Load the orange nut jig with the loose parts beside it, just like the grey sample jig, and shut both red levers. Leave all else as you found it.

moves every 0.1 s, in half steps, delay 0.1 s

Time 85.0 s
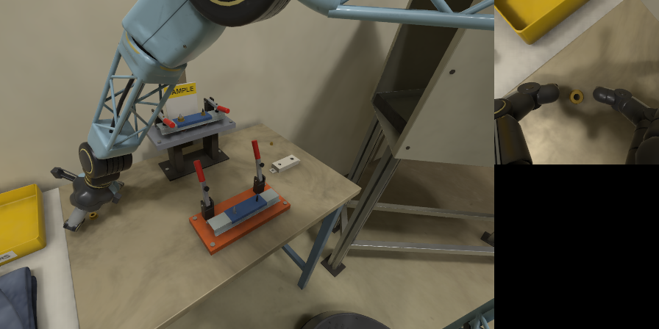C538 R387640362448585511512494599042t500466658i530625657m500532661r470624657e498496332

R506522501t500505500
R502518500t500503499i500499501m500498499r500499501
R500514500t500505499i500494505m500495498r500494505
R502512500500500500500t500506498i500493506m500492497r500493506
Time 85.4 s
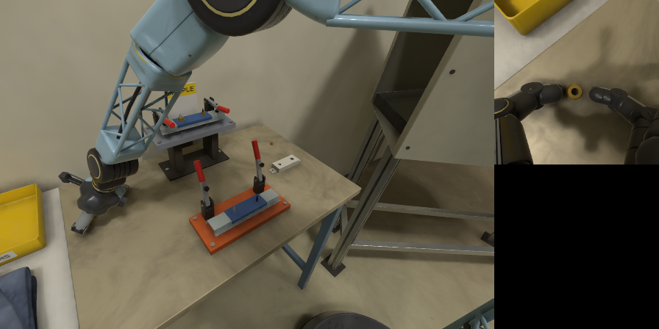C538 R389644363448585511512494599034t500470658i530625657m500527660r470625656e498499334

R502512500t500506498i500492506
Rt500505499i500492506m500494498r500493506
Rt500497502i500507495m500505503r500500499
Rt500495503m500507503r500500499
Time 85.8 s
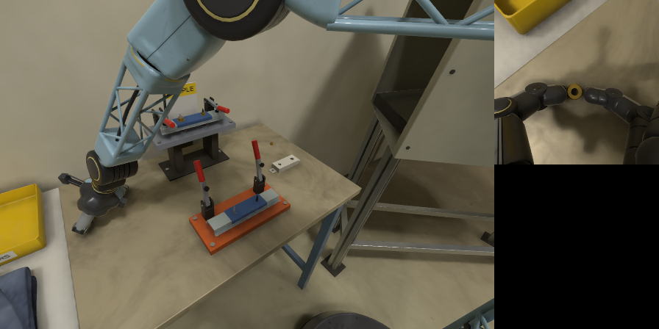C538 R389645363448585513512492599021t500475655i530616664m500519657r470625657e497499332

Rt500498503m500501503r500500501
Rt500502503m500496501r500500501
Rt500504502
Rt500504502m500495500
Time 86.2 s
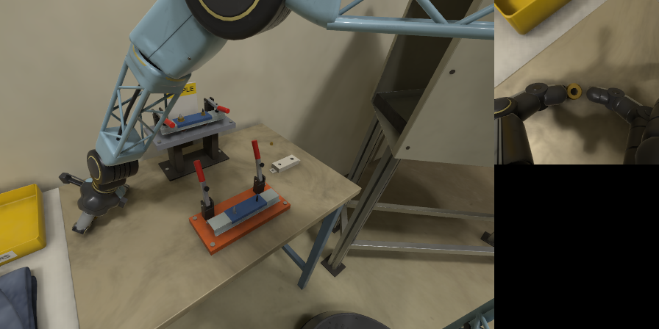C538 R389645363448585512512493599023t500476656i530624658m500522660r470626655e498499333

Rm500495500
Rt500502501m500495500
Rt500498501m500499499
Rt500499500i500498501m500496497r500496504
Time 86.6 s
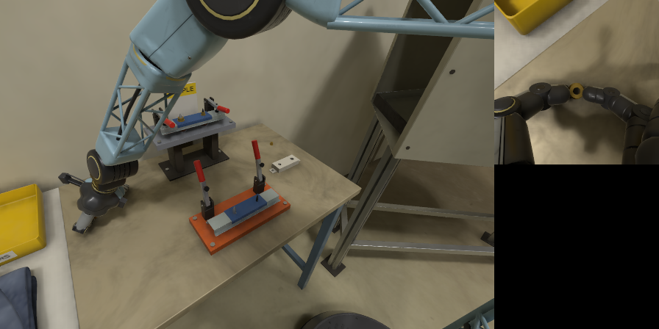C538 R389645363448585512512494599015t500479657i530624658m500518661r470627655e498499333

Rt500500499i500494505r500491508
Rt500502500i500492506m500495498
Ri500494504m500496499r500491508
Ri500497502r500490508
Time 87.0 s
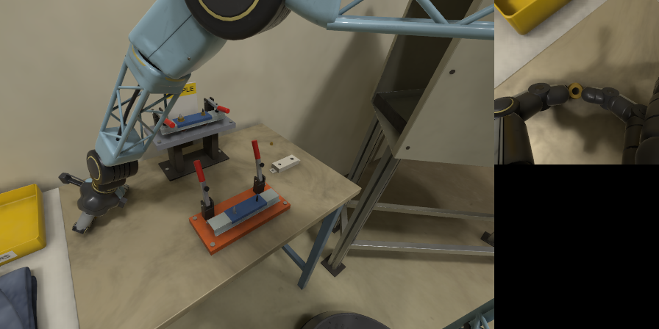C538 R389645363448585513512493599015t500478656i530615665m500516659r470625657e498499332

Rr500490508
Ri500503498
R500506498t500503500i500503498m500496499r500493506
R500498498
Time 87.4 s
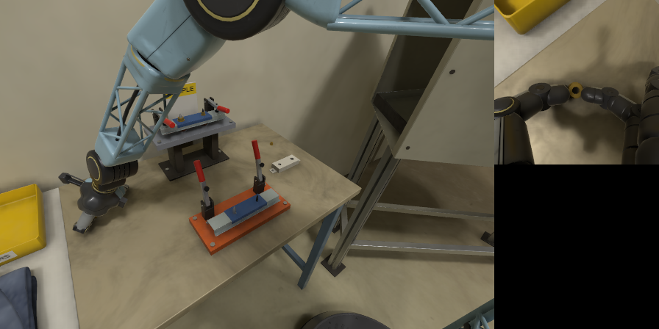C538 R389645363448585513512492599014t500479657i530608670m500516660r470623658e497499332

R505488497
R511480498498498502500t500503499r500492506
R525466499500498500500m500496499r500492506
R544450497504498499500m500497499r500492506
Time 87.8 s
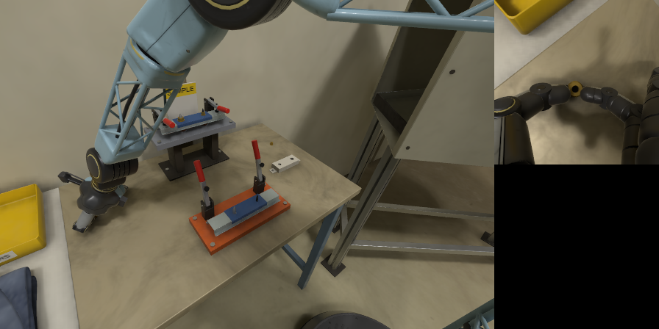C538 R390643363448585512512493599012t500480657i530609670m500515660r470618663e498496333

R563432492507498497500t500502499i500504497m500498499r500492505
R581420492509496496500i500505496r500495503
R593416494509496496500t500503499m500497499
R602416492511496496500m500496499r500498501
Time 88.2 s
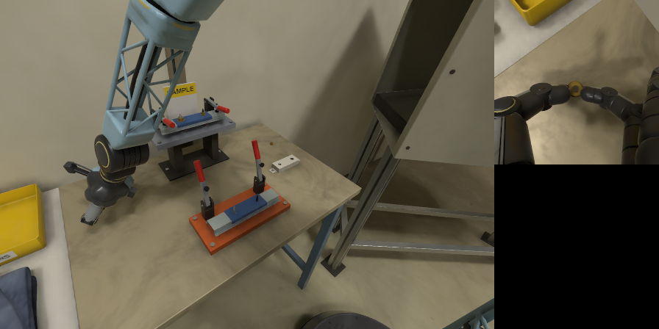C538 R402630361448584515510488599012t500480657i530610669m500515660r470608669e501477335

R604418491511496496500i500504497m500496498r500496502
R604420489511496496500t500504499i500503498m500495498r500495503
R606424491509496494500t500504498r500495503e538394475
R610428492509496494500i500502499r500496502
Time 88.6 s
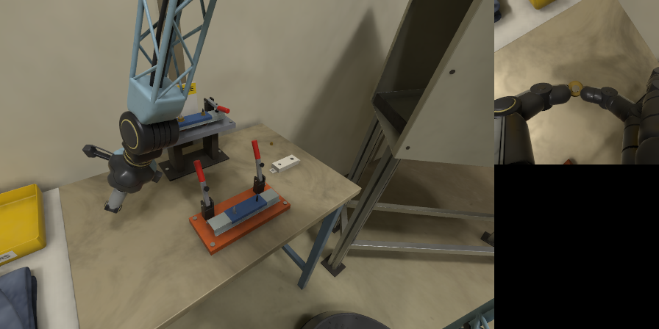C538 R422614360449584520507480598011t500480658i530609669m500515661r470605671e508453335

R612432492509498496500
R616436493509498498500
R620446494507498497500
R624458493
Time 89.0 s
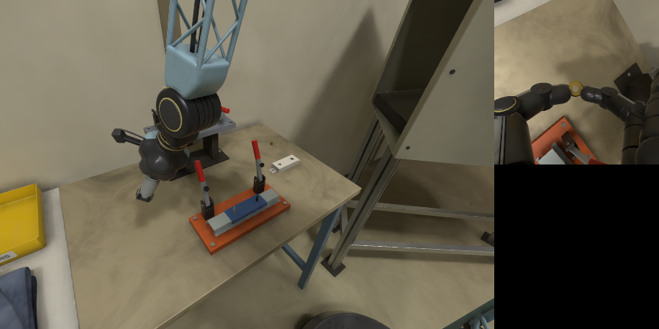C538 R444600358450583524504474596011t500481658i530611668m500515661r470601673e517434333

R628480493498498500500
R629504500494498501500
R623534507487496502500e534512583
R610560510483494503500e513538576
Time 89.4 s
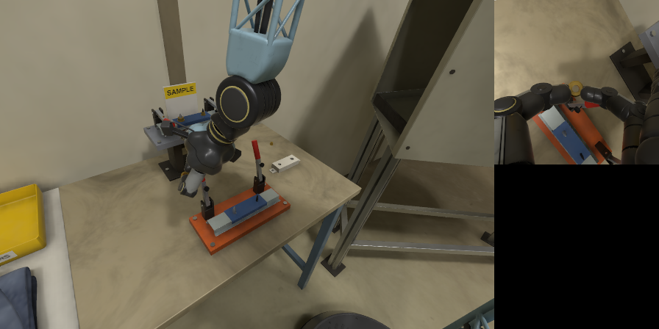C538 R470595356449583524503474596011t500481658i530611668m500515661r470601673e528425341

R596578509479492502500e504562582
R582588511479492502500i500499501r500499501e513580605
R567584514481492502500e528582614
R553576513484492501500e532578603
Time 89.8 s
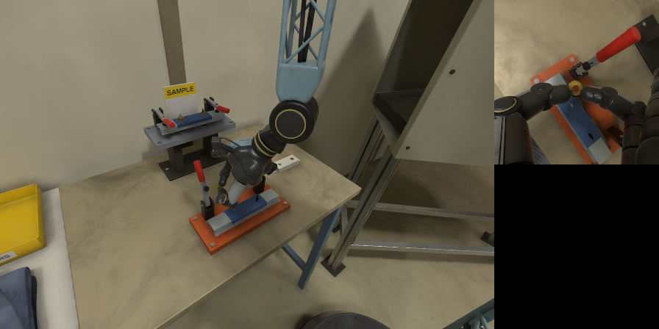C538 R489609358447584511498485599011t500481658i530611668m500515661r470601673e530435357

R533558509488494500500
R518542504
R508526502
R502512500t500503498i500503498m500496498r500502499
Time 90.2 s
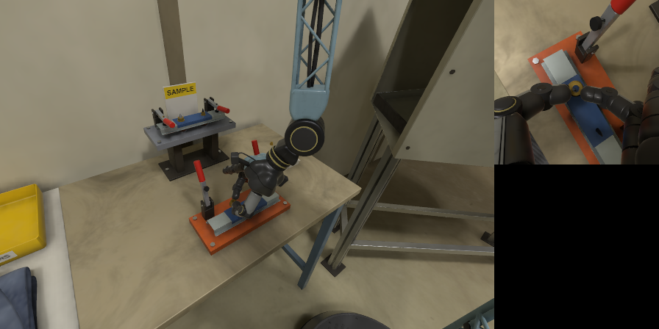C538 R497621359447585502494494600011t500481658i530609670m500515661r470600674e534448372

Ri500504497m500497499r500505497
Rt500502499i500505496r500507496
Ri500505496r500507496
Rr500505497
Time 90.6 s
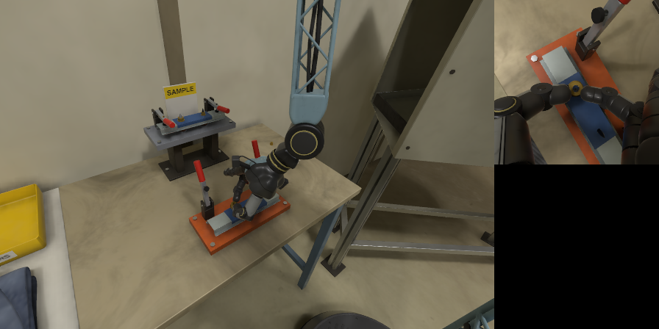C538 R497623359447585502494494600011t500481658i530611668m500515661r470604672e534450373

R500504500500500502500
R502508502499500504500
R502512502
R502512502i500505496r500501499
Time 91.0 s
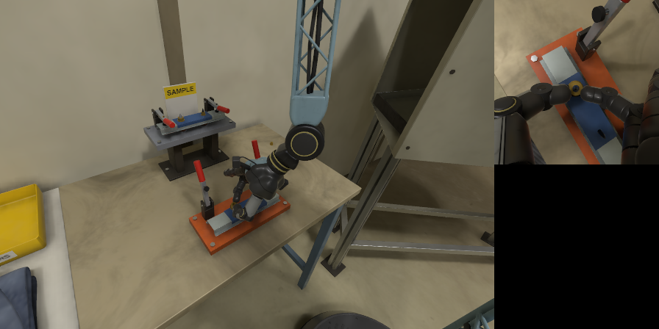C538 R497624359446584502494494600011t500481658i530611668m500515661r470609669e534451374

R500512500
R500512500
R500512500
R500512500
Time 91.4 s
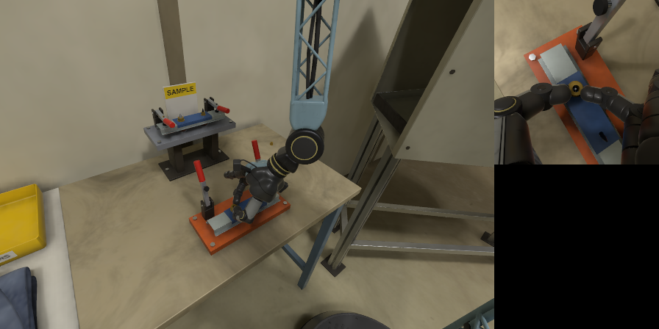C538 R497626360446584502494494600011t500481658i530611668m500515661r470609668e533454375

R500512500
R500512500
R500512500
R500512500
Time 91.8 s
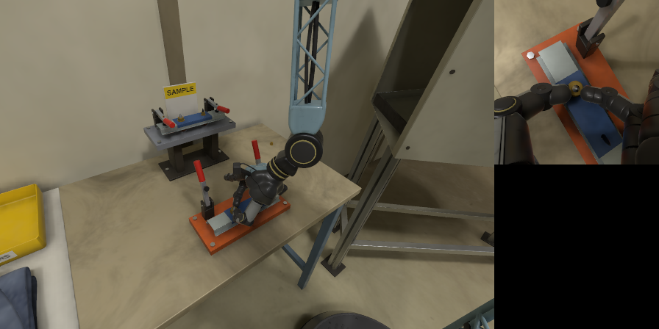C538 R497629360446584502494494600011t500481658i530612668m500515661r470610668e533457376

R500512500
R500498500
R500496500
hold
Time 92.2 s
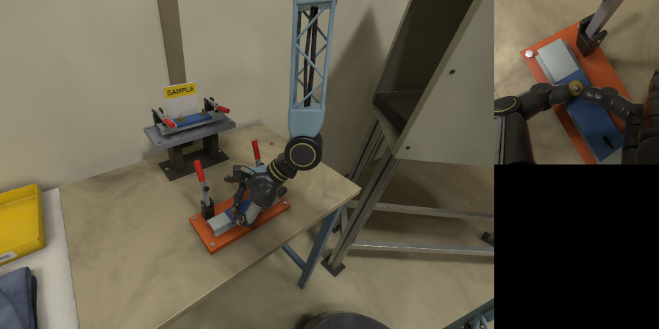C538 R497630360446584502494494600012t500480657i530612668m500515661r470610668e532458376

hold
hold
hold
R500498500i500504497
R500496500t500501500i500502499m500499500
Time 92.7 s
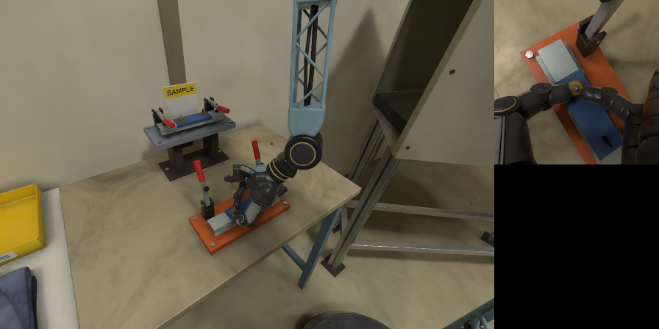C538 R497630360446584502495494600012t500480658i530612668m500515661r470610668e532458376

R500496500t500499500i500500501m500501500
R500494500
R500482500t500498500
R500466502t500497500i500505497m500504500r500505497
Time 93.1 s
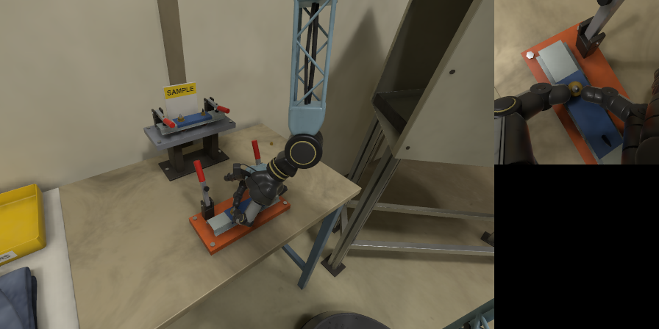C538 R497629360446584502495494600013t500480658i530611668m500516661r470610668e533457376

R489452514501502494500t500494500i500509493m500507499r500510493
R474446529503504486500t500493500i500510492m500508499r500511492
R454440554502506478500t500496500i500505495r500509493
R443438578502512470500i500505496r500506495
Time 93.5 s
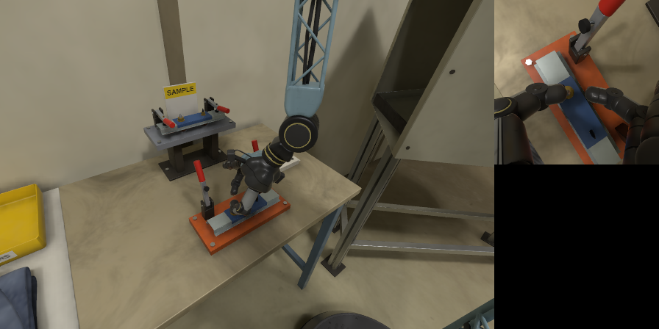C538 R494619363450587504496493600025t500474658i530619662m500523660r470619661e535447372

R449440602501520467500i500505496
R461446612499530467500i500505496r500502498
R487460624495540473500i500504496
R511470627494550478500i500502498
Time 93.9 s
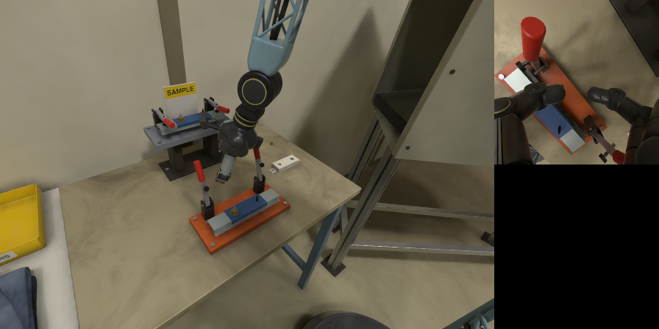C538 R485608384471595509510493599028t500473658i530623659m500524660r470624657e537433364

R537484628493556484500i500502498
R548494624494560491500i500504496
R557506620493562493500
R562514617493564494500e516528540
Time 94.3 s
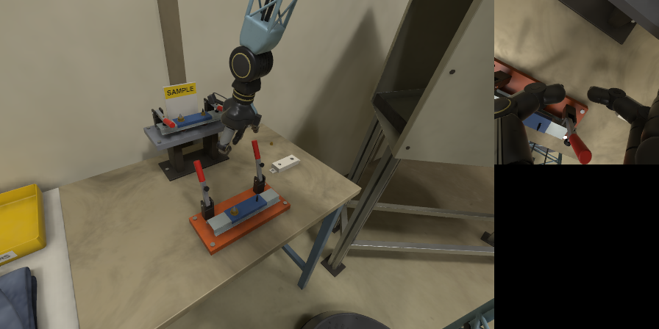C538 R493606409484598513548496588028t500473658i530622660m500525660r470624657e541433368

R564522615493564496500i500503497
R567530612495564497500
R567538610495562497500
R566542607493562496500i500503497
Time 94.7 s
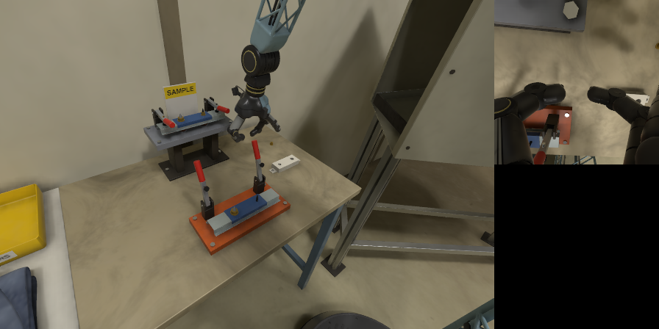C538 R506610432493599512581499558028t500473658i530621660m500525660r470624657e544440377

R566548607492562498500
R566552605492560498500
R563558601492558500500i500503497
R560562598492558500500e526594554
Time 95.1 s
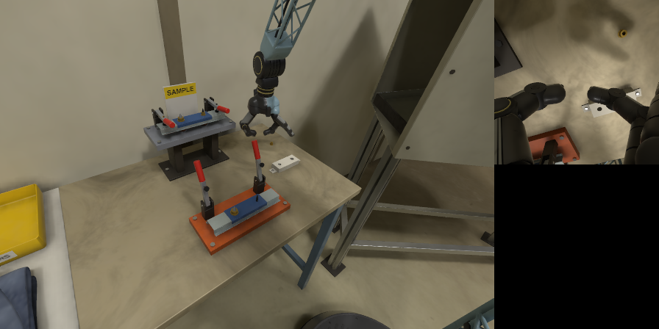C538 R519620453499600507598500519028t500473658i530620661m500525660r470624657e546454387

R555564591494554501500i500503497e526598550
R549562581494548501500i500503497e528596544
R540554565496538501500i500506494
R531544549498530502500
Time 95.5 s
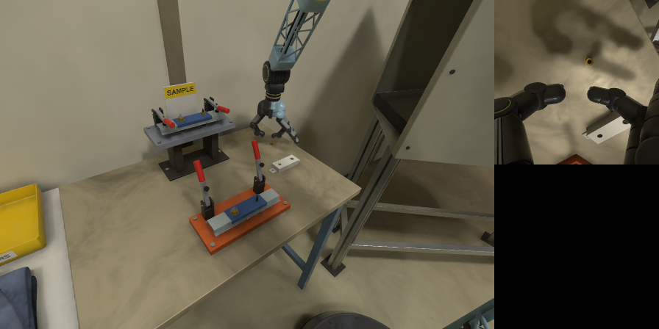C538 R530633471501600501598499482028t500473658i530618663m500525660r470624657e551474397

R519536528500518502500
R508528512
R500516502
hold
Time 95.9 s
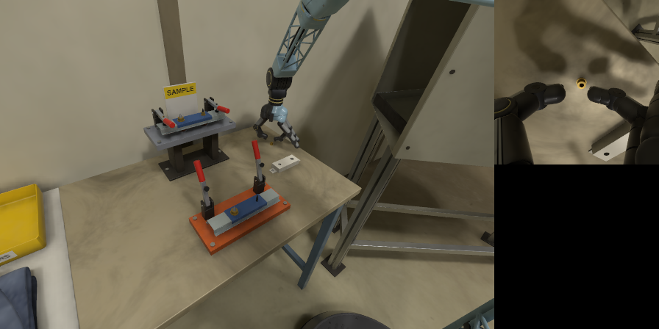C538 R533640476500600500596500471028t500473658i530619662m500525660r470624657e555485401

R500500500
hold
hold
R509506498500500498500m500499500
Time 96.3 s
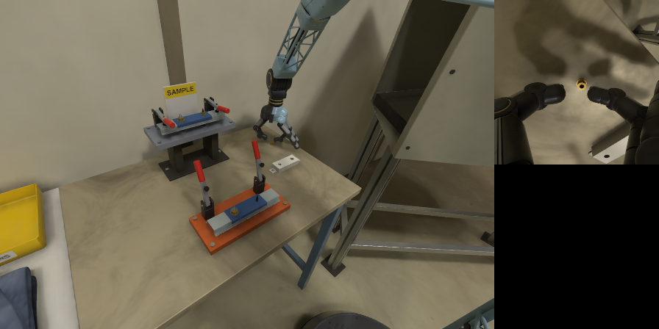C538 R533640476500600500596500471028t500473658i530619662m500525660r470624657e555486401

R517512495t500502499i500504496m500496498r500498502
R515522495t500501500i500506495m500499500r500501500
R506524499500502500500m500499500r500501500
R500524500t500503499i500503498m500497499r500496504
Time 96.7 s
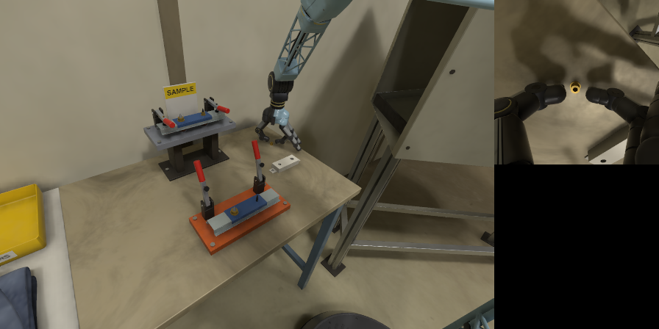C538 R535643475501600500596499471025t500474657i530620661m500523659r470624657e555487401

R500516500t500499500i500503497m500500501r500499500
R500508500t500501499i500500499m500498499r500499500
Rt500502500i500495504m500496499r500498502
Ri500492506r500495504
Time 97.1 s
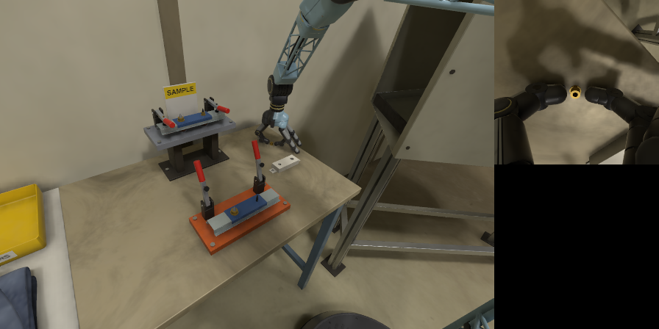C538 R535646475501600500596499471022t500475657i530623658m500521659r470621660e555490401

Ri500492506r500493505
Rt500500502i500504497m500504502r500502498
Rt500502502i500506495m500499502r500505495
Rt500504501i500506495m500497501
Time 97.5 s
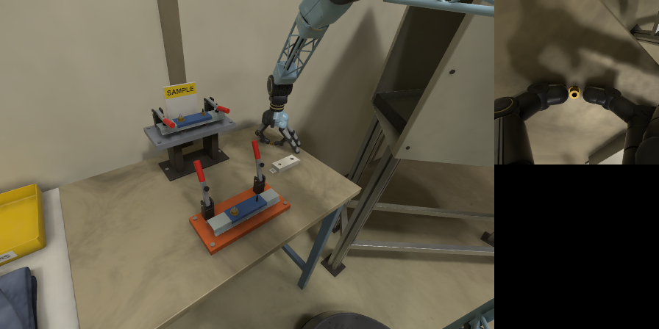C538 R535646475502600500596499471019t500477657i530621660m500519659r470620661e554491401

Rt500504501m500496501
Rt500504501m500496501
Rt500503501m500496501
Rt500498500m500500501
Rt500500499i500498502m500498498r500498502
